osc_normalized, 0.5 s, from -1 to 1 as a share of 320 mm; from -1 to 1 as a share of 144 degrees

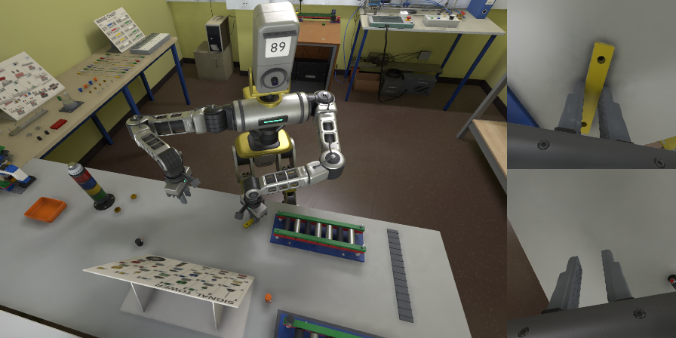R 280 -380 927, 1 0 -100, 91 -41 0, 24. L 346 -130 795, 0 0 -100, -87 -49 0, 17. Base. Camera 848 -193 1665, -66 9 -74, 18 98 -4

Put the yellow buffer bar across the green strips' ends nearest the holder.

[0.000, 0.000, 0.000, 0.000, 0.000, 0.000, 0.56, 0.016, 0.028, 0.215, 0.000, -0.001, 0.007, 0.99, 0.000, 0.000, 0.000]
